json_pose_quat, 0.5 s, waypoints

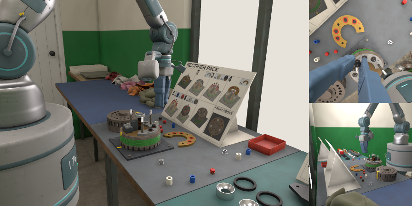R 440 221 154, -5 -9 -99, -54 -84 11, 14. Camera 328 -631 399, 10 96 -27, 99 -11 0
{"arm": {"position": [0.440, 0.221, 0.154], "rotation": [0.052, 0.958, -0.282, -0.012], "gripper": 0.014}}

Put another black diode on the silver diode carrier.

{"arm": {"position": [0.385, 0.246, 0.142], "rotation": [0.054, 0.976, -0.212, -0.009], "gripper": 0.010}}
